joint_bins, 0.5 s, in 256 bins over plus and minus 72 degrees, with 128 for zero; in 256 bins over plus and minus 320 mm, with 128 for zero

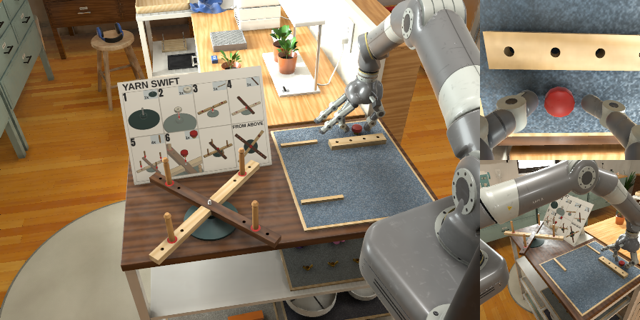R joints 21 69 0 58 -14 62 -114, 728 -240 39, 1 4 -100, 25 97 4, 48, tips 0 -37 176, 30 125 157, 0 34 178, -30 125 157. Torso joints 855. Base. Camera -243 525 885, 73 -26 -64, -37 -93 -4

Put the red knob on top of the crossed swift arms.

128 128 128 128 128 128 128 39 128 132 128 128 128 128 128 123 128 128 128 128 128 128 128 128
